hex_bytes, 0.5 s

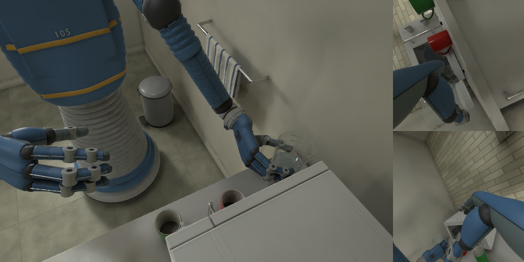R -253 515 370, 83 36 42, 55 -39 -74, 154, tips 26 -17 196, 37 167 199, 7 168 200, -22 168 194. L 317 813 511, 94 17 -28, 29 1 96, 98, tips 28 -11 198, 37 -134 200, 7 -136 199, -22 -138 193. Camera 882, 0 78 63, 100 0 0

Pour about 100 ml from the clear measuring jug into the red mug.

8008008018008008000008008008008008008008008008008008008007A2807789800800800755800800800800800800800800800800800800
